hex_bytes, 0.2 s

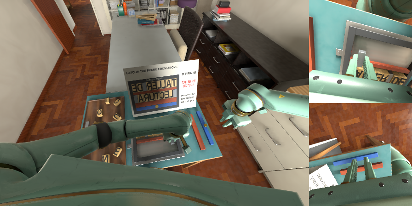R 345 524 241, 0 100 0, 16 0 -99, 18. L 89 592 178, -1 100 0, -98 -1 -18, 17. Base. Camera 654, 0 83 56, 100 0 0

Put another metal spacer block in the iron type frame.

800800800800800800D528127DF83D81480D817FFF800800800
